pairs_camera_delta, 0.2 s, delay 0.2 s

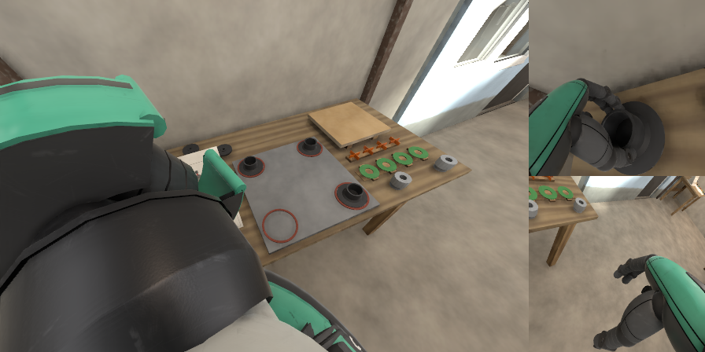R 574 158 177, 5 64 77, 67 -59 45, 84, tips 15 -3 125, 24 96 126, 6 97 125, -10 40 66, -21 40 59. L -514 -103 819, 5 64 77, 70 53 -48, 50, tips 15 -9 125, 24 -74 126, 7 -76 125, -10 -40 61, -21 -40 55. Base. Head 52 48. Camera 588, -5 -64 -77

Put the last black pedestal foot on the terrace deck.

R: position x=+0 y=+0 z=+0 thumb thumb_x=+0 thumb_y=+0 thumb_z=+0 index index_x=+0 index_y=+0 index_z=+0 middle middle_x=+0 middle_y=+0 middle_z=+0 ring ring_x=+0 ring_y=+0 ring_z=-1 little little_x=+0 little_y=+0 little_z=+0 | L: position x=+2 y=-43 z=-51 rotation rx=+0.1 ry=+0.5 rz=+0.5 grip=-15 thumb thumb_x=+3 thumb_y=-35 thumb_z=-7 index index_x=-2 index_y=+18 index_z=-4 middle middle_x=-1 middle_y=+17 middle_z=-5 ring ring_x=+0 ring_y=-1 ring_z=-4 little little_x=+0 little_y=-1 little_z=-3 | base forward=+0 left=+0 turn_left=+0.0 | head pan=-0.1 tilt=-0.1
